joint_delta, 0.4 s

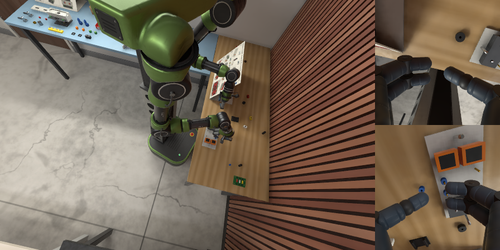R joints -39 -13 107 -20 -64 -143, 366 -26 76, -7 0 -100, -99 -11 7, 21, tips 0 -20 129, 12 18 131, -12 18 131. L joints -1 -36 135 31 -85 115, 251 174 150, -5 9 -99, 39 -91 -10, 16, tips 0 17 130, 12 -16 130, -12 -16 130. Torso joints 768. Base. Camera 254 -494 1069, -11 39 -91, 86 50 11

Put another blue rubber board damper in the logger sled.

R564565424374397761501t500500500i500500500m500500500 Lt500501500i500500500m500500500 B500500500
